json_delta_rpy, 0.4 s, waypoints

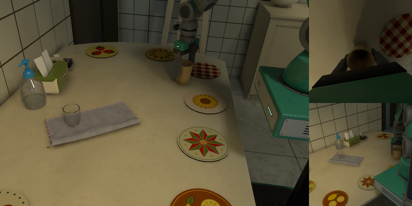R 433 -290 816, 0 0 -100, -61 -79 0, 78. Camera 454 792 1357, 7 -83 -55, -99 -12 5

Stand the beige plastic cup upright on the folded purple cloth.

{"arm": {"position": {"x": 0.5, "y": 0.5, "z": 13.6}, "rotation": {"roll": -0.1, "pitch": -0.1, "yaw": 0.0}, "grip": 0.62}}
